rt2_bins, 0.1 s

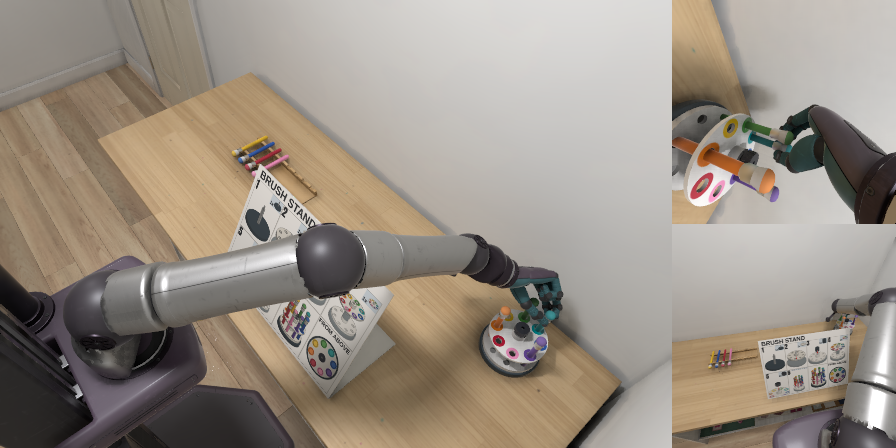R 726 -405 970, -3 -80 -59, 100 1 -6, 10, tips 15 34 125, 24 59 125, 6 60 125, -10 43 56, -22 42 51. Base. Camera 114 -480 1836, 39 48 -79, 78 -63 0

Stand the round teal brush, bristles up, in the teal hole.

0 128 129 128 128 128 128 255 128 125 129 128 130 129 128 130 129 128 128 128 128 128 128 128 128 128
